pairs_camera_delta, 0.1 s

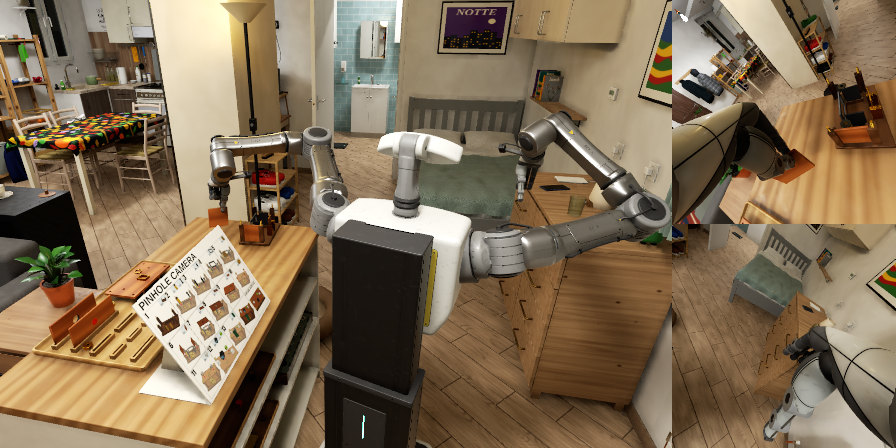R 604 -107 1371, 0 91 42, 44 -38 81, 104, tips 9 -10 133, 25 112 135, 7 113 135, -11 113 131. L -424 -61 1552, -9 89 44, 45 44 -78, 0, tips 17 -42 134, 18 -57 136, 7 -49 68, -11 -47 60. Base. Camera 808, 0 -91 -42

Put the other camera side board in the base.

R: rotation rx=+0.1 ry=+0.0 rz=+0.1 | L: position x=+24 y=-21 z=+46 rotation rx=-0.2 ry=+5.6 rz=+3.3 thumb thumb_x=+3 thumb_y=-33 thumb_z=-16 index index_x=+6 index_y=+32 index_z=-18 middle middle_x=+0 middle_y=+0 middle_z=+0 ring ring_x=+0 ring_y=+0 ring_z=+0 | base forward=+0 left=+0 turn_left=+0.0
